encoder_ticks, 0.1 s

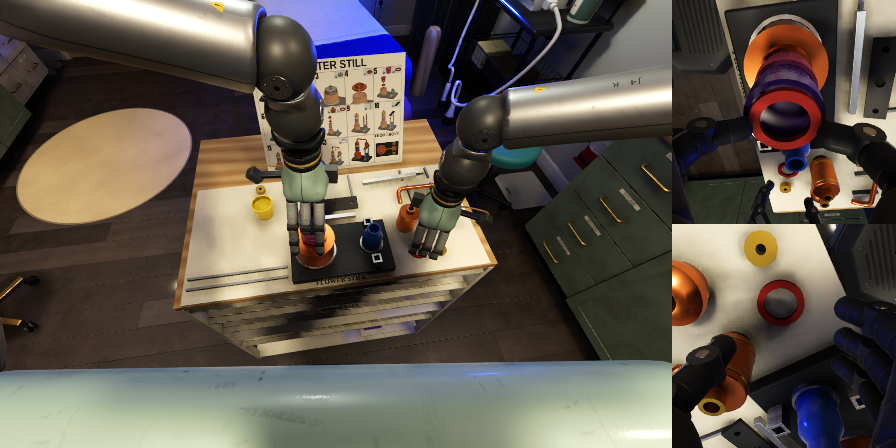R joints 108 41 -125 118 -63 1 2, 453 -215 948, 0 0 -100, -95 32 0, 69, tips 0 -44 145, 23 42 146, 0 43 146, -23 42 146. L joints 116 18 -112 114 -66 17 1, 445 42 1054, -1 -2 -100, 100 -7 -1, 40, tips 0 30 130, 23 -80 145, 0 -28 131, -23 -78 145. Torso joints 803. Base. Head -1 57. Camera 125 -2 1516, 54 -1 -84, -1 -100 0
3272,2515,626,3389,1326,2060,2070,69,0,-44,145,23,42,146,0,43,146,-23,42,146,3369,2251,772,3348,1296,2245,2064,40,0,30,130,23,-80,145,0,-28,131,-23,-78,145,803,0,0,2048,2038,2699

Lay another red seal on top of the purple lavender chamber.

3272,2515,626,3389,1326,2060,2070,69,0,-44,145,23,42,146,0,43,146,-23,42,146,3362,2253,769,3347,1301,2237,2064,26,0,25,128,23,-79,145,0,-20,128,-23,-78,146,803,0,0,2048,2037,2698
